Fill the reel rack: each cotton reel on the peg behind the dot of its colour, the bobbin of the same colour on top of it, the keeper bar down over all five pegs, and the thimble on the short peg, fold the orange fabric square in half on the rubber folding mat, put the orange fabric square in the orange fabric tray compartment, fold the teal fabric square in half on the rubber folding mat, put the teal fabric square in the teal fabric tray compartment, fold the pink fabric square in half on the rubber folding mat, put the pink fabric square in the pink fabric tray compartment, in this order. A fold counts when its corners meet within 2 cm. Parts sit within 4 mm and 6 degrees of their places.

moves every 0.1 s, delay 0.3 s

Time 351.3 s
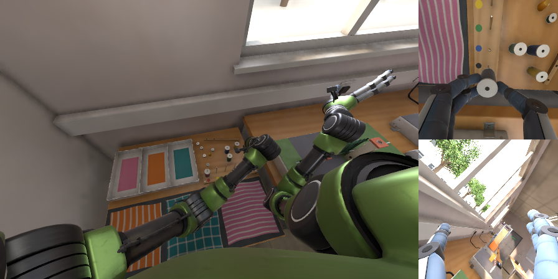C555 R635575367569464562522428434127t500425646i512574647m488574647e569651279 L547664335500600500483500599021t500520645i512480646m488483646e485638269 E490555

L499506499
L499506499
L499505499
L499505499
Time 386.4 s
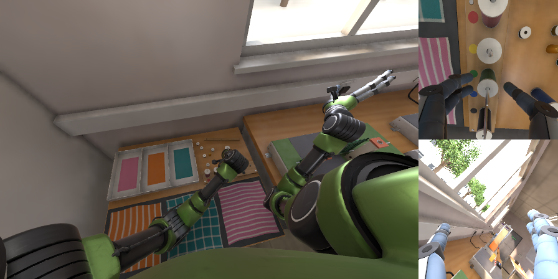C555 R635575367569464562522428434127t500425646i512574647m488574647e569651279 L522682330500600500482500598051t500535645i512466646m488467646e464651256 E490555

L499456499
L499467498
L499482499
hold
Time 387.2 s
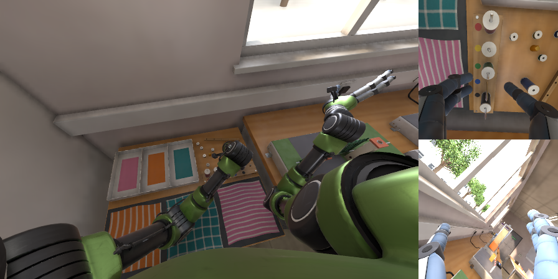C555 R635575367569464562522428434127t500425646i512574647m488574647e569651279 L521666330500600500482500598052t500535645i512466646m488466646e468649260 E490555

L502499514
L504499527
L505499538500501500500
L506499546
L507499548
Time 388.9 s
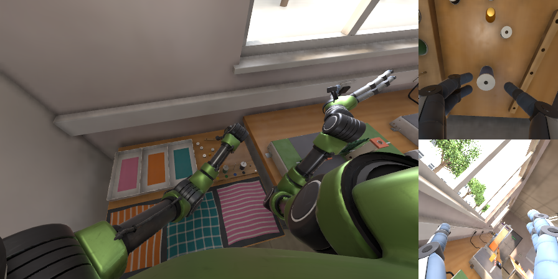C555 R635575366569464562522428434127t500425646i512574647m488574647e569651279 L527684365500600499483501599052t500535645i512466646m488466646e477637280 E490555

hold
L500500498t500499500
L500501497t500496500i500502500m500502500
Lt500497500i500503500
L499500498t500495500i500505500m500504500
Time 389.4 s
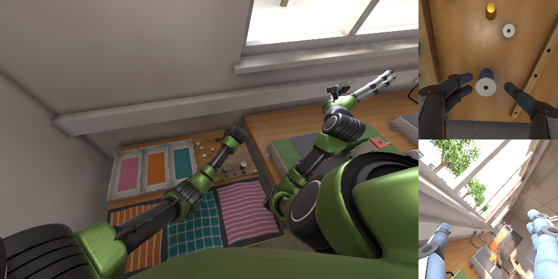C555 R635575366569464562522428434127t500425646i512574647m488574647e569651279 L527686365500600500483500599052t500535645i512466646m488466646e476637280 E490555

Lt500495500m500504500
Li500504500m500504500
Lt500496500i500504500m500504500
Li500504500m500504500
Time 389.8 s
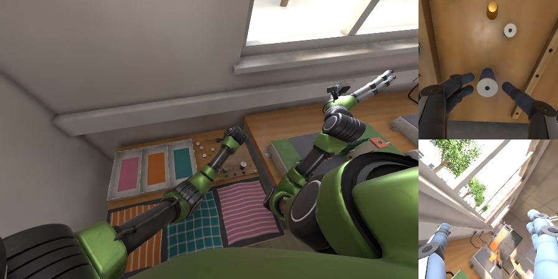C555 R635575366569464562522428434127t500425646i512574647m488574647e569651279 L527686364500600500483500599043t500530645i512470646m488469646e476638279 E490555

Lt500497500i500501500m500501500
Lt500493498i500504499m500504499
Lt500499500i500501500m500500501
Lt500497499i500504500m500503500
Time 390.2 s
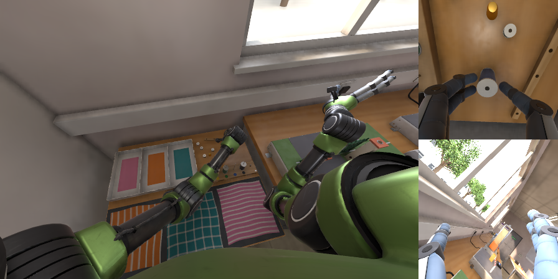C555 R635575366569464562522428434127t500425646i512574647m488574647e569651279 L527686364500600500483500599036t500527645i512474646m488473646e476638279 E490555

Lt500498501i500503501m500503501
Lt500497501i500504501m500504500
Lt500497501i500504500m500504500
Lt500502500i500500499m500505500
Li500499500
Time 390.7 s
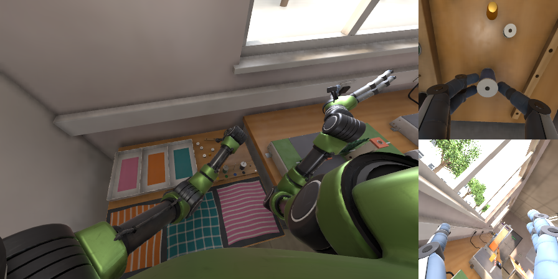C555 R635575366569464562522428434127t500425646i512574647m488574647e569651279 L527686364500600500483500599028t500522645i512477647m488476646e476638279 E490555

Lm500504500
Lm500505500
hold
Lm500505500
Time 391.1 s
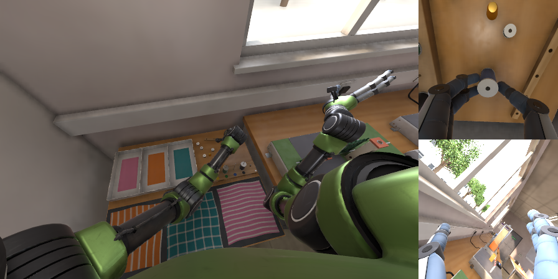C555 R635575366569464562522428434127t500425646i512574647m488574647e569651279 L527686364500600500483500599026t500523645i512477646m488481646e476638279 E490555

L499498499i500501500m500501500
L499493499t500496499i500504499m500502499
L499487499t500495499i500505499m500502499
L499477499m500503499
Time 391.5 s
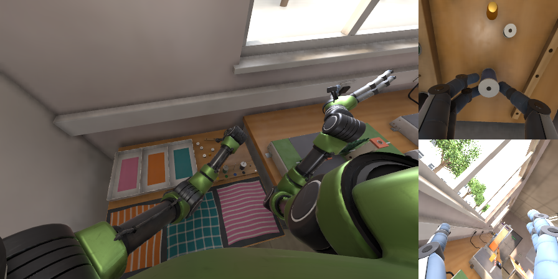C555 R635575366569464562522428434127t500425646i512574647m488574647e569651279 L527686364500600500483500599026t500524645i512477647m488485647e476638279 E490555

L500469499t500496499m500504498
L500461498t500495499i500504499m500505498
L500457498t500494499m500506498
L499455496t500493498i500505498
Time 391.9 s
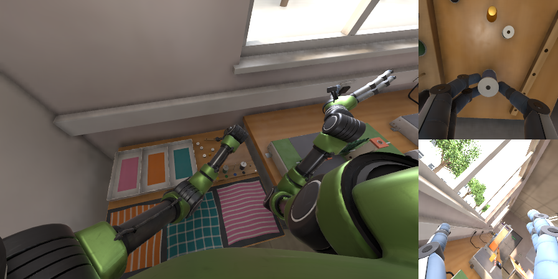C555 R635575366569464562522428434127t500425646i512574647m488574647e569651279 L527681364500600500483500599023t500522645i512479646m488485647e477637280 E490555

L500456492m500506498
L502462483i500505499
L505469473500500500500t500493498m500507498
L507481464t500492498i500506499m500508498
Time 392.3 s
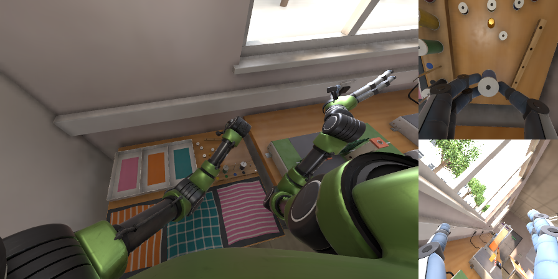C555 R635575366569464562522428434127t500425646i512574647m488574647e569651279 L527668364500600500483500599022t500522645i512480646m488485646e478636281 E490555

L509489459t500491497i500507498m500509497
L510496456500500500500t500490497i500508498
L510499456
L509500458
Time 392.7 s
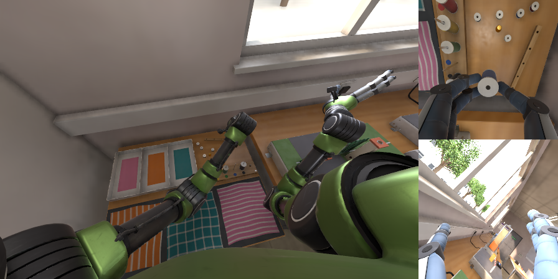C555 R635575366569464562522428434127t500425646i512574647m488574647e569651279 L529656356500600500483500599022t500522645i512480646m488486646e479636279 E490555

L508501462t500492498i500506498m500507497
L505504472t500494498i500505498m500506498
L503507481
L501506490
